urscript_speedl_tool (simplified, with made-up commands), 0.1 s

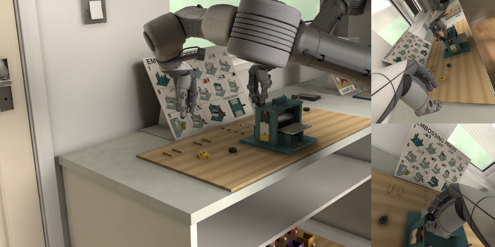R 213 362 1429, 0 100 0, -34 0 94, 19, tips 16 34 134, 26 69 135, 7 68 135, -11 46 60. L -9 323 1186, 0 100 0, -27 0 -96, 29, tips 15 -28 134, 25 -74 135, 7 -74 135, -12 -74 131. Base. Camera 1281, -1 29 96, 100 3 0

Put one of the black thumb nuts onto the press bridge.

right: speedl(in_tool([0.000, 0.000, 0.000, -0.08, 0.02, -2.02]), a=5)
right: rq_move(202)
right: set_thumb([-0.001, -0.016, 0.003])
right: set_index([0.000, 0.020, 0.000])
right: set_middle([-0.001, 0.025, -0.001])
right: set_ring([0.000, 0.000, 0.000])
left: speedl(in_tool([0.000, 0.000, 0.000, 0.00, 0.00, 0.00]), a=5)
left: rq_move(183)
left: set_thumb([0.000, 0.000, 0.000])
left: set_index([0.000, 0.000, 0.000])
left: set_middle([0.000, 0.000, 0.000])
left: set_ring([0.000, 0.000, 0.000])
set_base([0.000, 0.000, 0.00])
